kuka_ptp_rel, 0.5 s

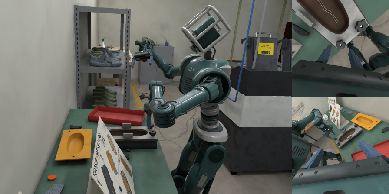R joints 42 61 -5 111 -55 90 -19, 385 -232 394, 9 85 -51, 93 -26 -26, 110. L joints 72 42 -80 134 -102 97 -141, 304 123 146, 0 -1 -100, -77 -64 0, 54. Torso joints 478. Base. Camera 379 1345 697, -2 -95 -31, -100 0 6

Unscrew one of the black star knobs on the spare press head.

L: PTP_REL {A1 -1.54, A2 -0.36, A3 -1.75, A4 -0.50, A5 -2.77, A6 -0.74, A7 -0.85}
